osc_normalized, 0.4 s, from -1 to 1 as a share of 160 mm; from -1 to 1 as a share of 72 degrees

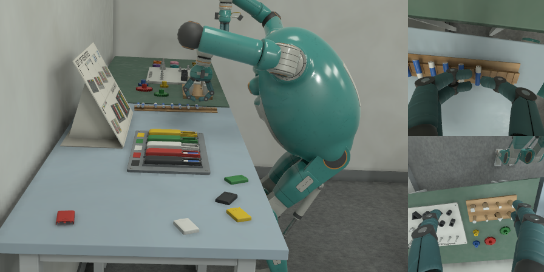R 283 -420 230, 0 0 -100, 0 100 0, 126, tips 0 -75 146, 12 74 147, -12 74 147. L 384 -27 38, 12 2 -99, -98 -14 -12, 12, tips 0 15 129, 12 -14 131, -12 -14 131. Base. Camera 348 2093 537, 0 -96 -29, -100 -2 6

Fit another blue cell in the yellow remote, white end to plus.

[0.000, 0.000, 0.000, 0.000, 0.000, 0.000, -1.00, 0.000, 0.000, 0.000, 0.000, 0.000, 0.000, 0.000, 0.000, 0.000, 0.001, -0.001, -0.007, 0.001, 0.000, -0.007, 0.80, 0.000, 0.000, 0.000, 0.000, 0.000, 0.000, 0.000, 0.000, 0.000, 0.000, 0.000, 0.000]
